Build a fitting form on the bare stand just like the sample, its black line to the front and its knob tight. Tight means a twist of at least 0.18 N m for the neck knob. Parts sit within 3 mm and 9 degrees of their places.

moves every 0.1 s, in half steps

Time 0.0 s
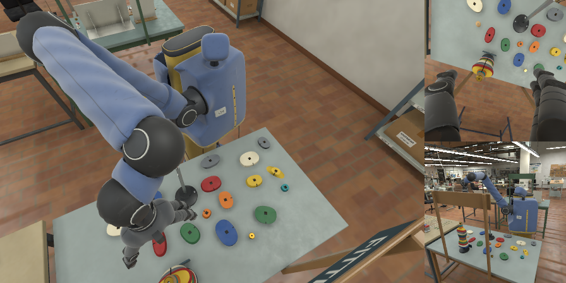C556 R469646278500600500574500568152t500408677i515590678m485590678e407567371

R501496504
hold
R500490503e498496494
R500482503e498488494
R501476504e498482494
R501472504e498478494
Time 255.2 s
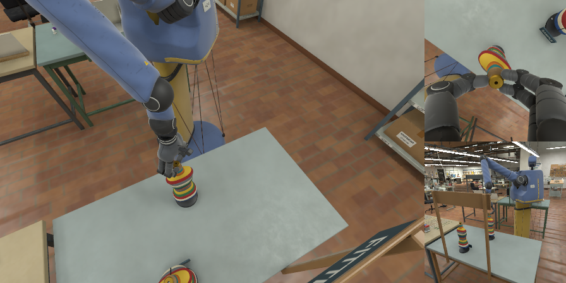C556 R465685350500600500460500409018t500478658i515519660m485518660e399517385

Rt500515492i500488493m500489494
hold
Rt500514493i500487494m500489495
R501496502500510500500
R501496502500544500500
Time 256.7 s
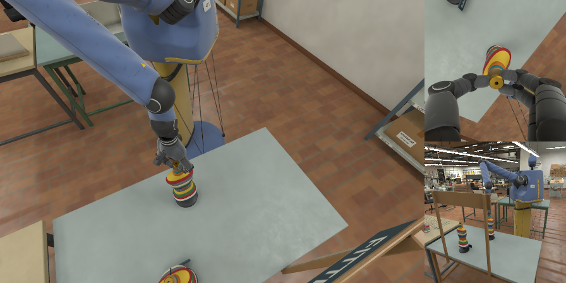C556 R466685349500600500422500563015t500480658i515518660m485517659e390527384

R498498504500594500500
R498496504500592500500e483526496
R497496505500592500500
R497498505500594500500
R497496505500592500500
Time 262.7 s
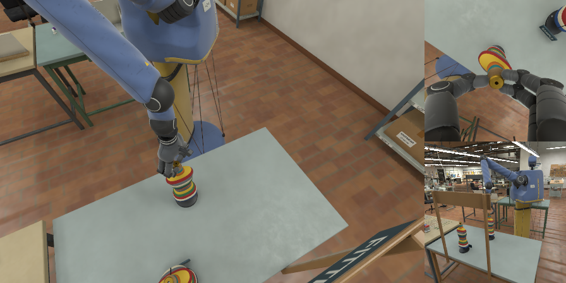C556 R465685350500600500458500409018t500478658i515520660m485518660e398518385

R503498503500480500500t500515492i500487494m500489494
Rt500512493m500490494
Rt500513493i500487494m500489494
R501496502500506500500t500514493m500488495
R501496502500538500500
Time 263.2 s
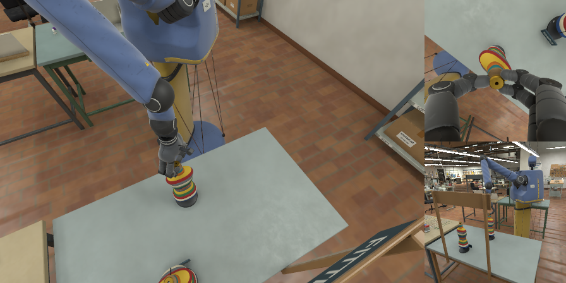C556 R465686350500600500456500410015t500480658i515519660m485517659e399518384

R503496503500574500500
R501496502500590500500
R501496502500594500500e481526496
R500496503500594500500
R500496503500592500500
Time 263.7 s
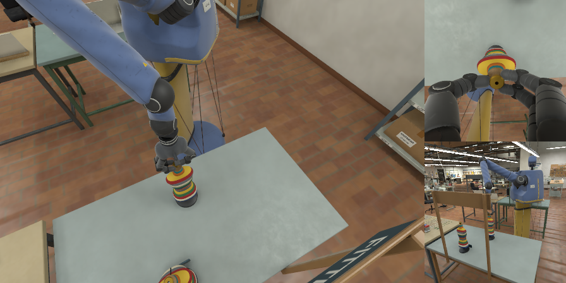C556 R466685350500600500403500475015t500480658i515519660m485517660e394522385

R500498503498594501500
R500498503498592501500e484526493
R498496504500592500500
R495496504500594500500
R495498504500592500500
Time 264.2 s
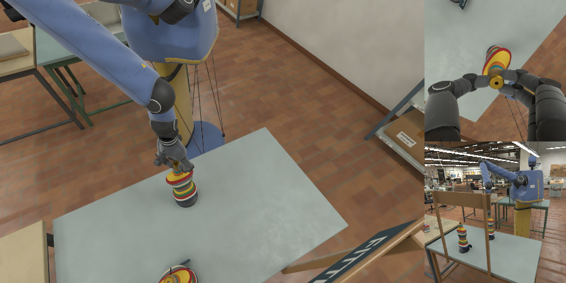C556 R466686349500600500421500561015t500480658i515518660m485517660e390527384

R497498505500592500500e486524496
R497498505500592500500
R497498505500594500500
R495498507500594500500
R495498507500592500500e486524496
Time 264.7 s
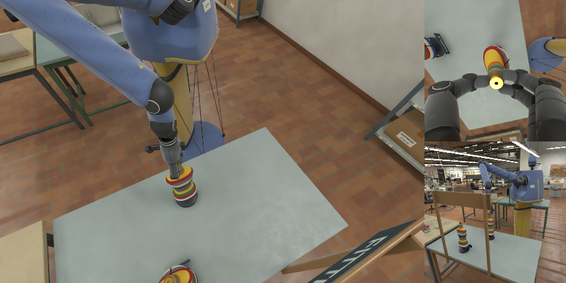C556 R465686349500600500499500600015t500480658i515518660m485516660e386531384

R496498508500592500500e486526496
R496498508500592500500e490522495
R496498508500592500500e490522495
R498498507500592500500e490522495
R498498507500594500500
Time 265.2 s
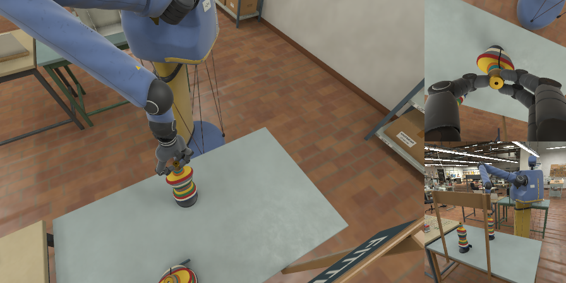C556 R465686349500600500578500563015t500480658i515518660m485516660e382536384

R499498508500592500500
R499498508500592500500
R499498508501592502500e490526495
R499498508501592502500
R501496507500592500500
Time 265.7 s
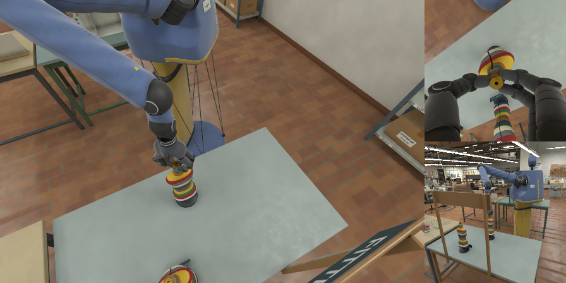C556 R465686349500600501598500478015t500480658i515518660m485517660e379541385

R501498507500594500500
R502498506500592500500
R502498506500592500500e493522495
R502498506500594500500
R502498506500592500500t500513493i500489494m500490495
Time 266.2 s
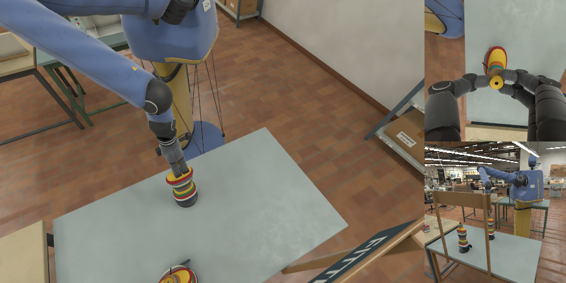C556 R465686350500600500543500410015t500480658i515518660m485517660e377545385

R501498504500568500500t500506497i500495498m500495498
R503498503500534500500t500499500i500500501m500500501e499514496
R503498503500512500500t500498500i500501500m500501500
R501498504500504500500t500497500i500503500m500503500
Rt500497500i500504499m500504499
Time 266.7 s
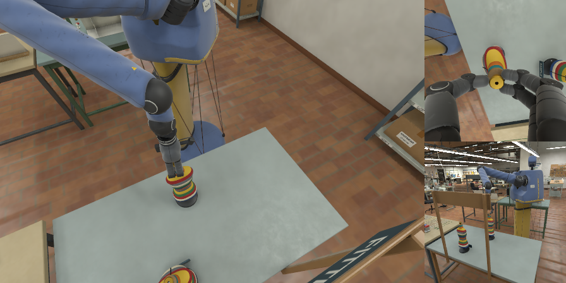C556 R465686350501600500519500402021t500477658i515521660m485519660e376546385

R501498502t500497500
Ri500503500m500503500
R501496502500494500500
R500498503500462500500i500501500m500502500
R500498503500426500500
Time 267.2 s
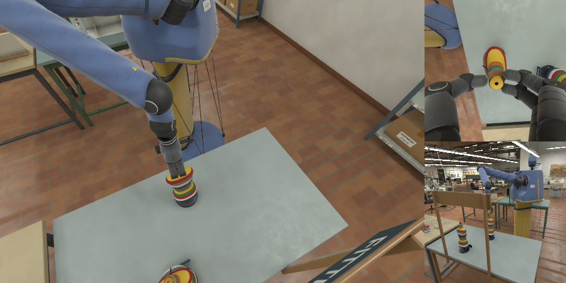C556 R465686350500600501539500408027t500474658i515524660m485523660e376546385

R500498503500410500500m500501500e509492495
R500498503500408500500
R500498503500406500500
R498496501500406500500e510490497
R500496500499406498500
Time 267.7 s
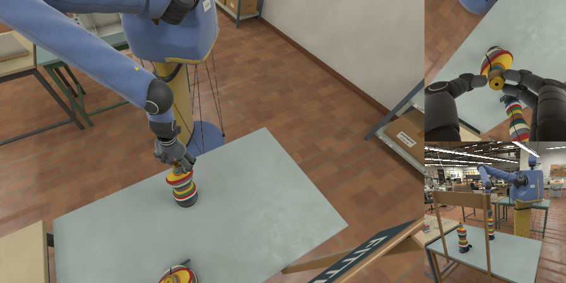C556 R465686350500600501597500475027t500474658i515524660m485524660e379542384

R500496500499408498500
R500496503498408501500
R501498502500406500500e513492494
R501498502500406500500
R501498502500406500500
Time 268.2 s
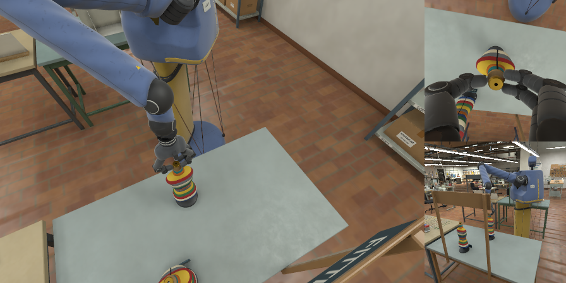C556 R465686350500600500579500561027t500474658i515524660m485524660e382537384

R503498503500408500500e513490494
R503496503500406500500
R501496502500406500500
R500498503499408498500e510490497
R501498504499408498500
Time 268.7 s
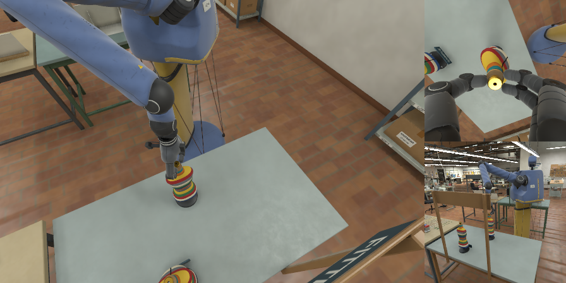C556 R465686350500600500501500600027t500474658i515524660m485524660e385532384

R500498503500406500500
R501498502500406500500e515492496
R503496503500408500500
R501496504500408500500
R501498504499408498500
